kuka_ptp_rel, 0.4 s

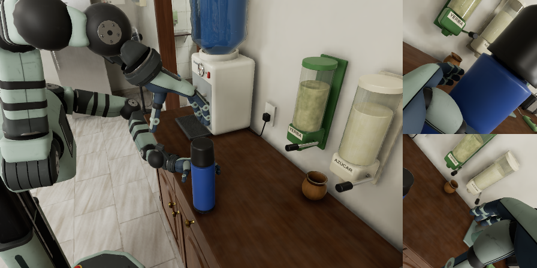R joints 170 -10 -71 97 -74 -40 5, 382 -379 442, 0 0 -100, 100 0 0, 81, tips 13 -10 103, 18 89 104, 3 89 105, -11 90 102. L joints 71 8 65 90 -40 30 -22, 496 -207 135, 6 -100 1, -100 -6 -1, 81, tips 13 23 96, 18 -102 96, 3 -102 98, -11 -104 94. Torso joints 749. Camera 263 -794 674, 32 79 -52, 92 -39 -3

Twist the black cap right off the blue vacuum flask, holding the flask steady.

L: PTP_REL {A1 -0.20, A2 -1.94, A3 0.43, A4 -1.97, A5 0.76, A6 0.29, A7 0.67}
L: SET_thumb({thumb_x -0.1, thumb_y -4.4, thumb_z 3.1})
L: SET_index({index_x 0.0, index_y 10.1, index_z 6.1})
L: SET_middle({middle_x 0.0, middle_y 8.1, middle_z 5.2})
L: SET_ring({ring_x 0.0, ring_y 7.8, ring_z 5.0})
